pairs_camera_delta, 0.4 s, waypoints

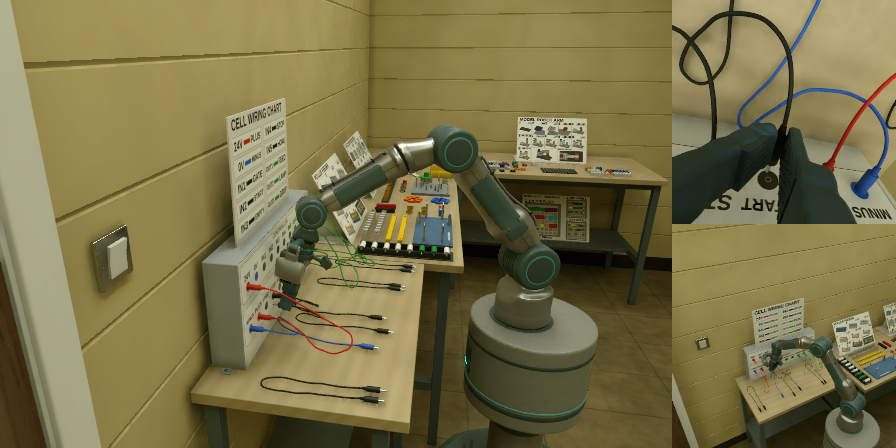R -126 204 1273, -26 94 21, -18 17 -97, 8. Base. Camera 716, 0 -94 -34

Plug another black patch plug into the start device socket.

position x=-4 y=+4 z=-3 rotation rx=-0.1 ry=-0.3 rz=+0.2 grip=-1 | base forward=+0 left=+0 turn_left=+0.0
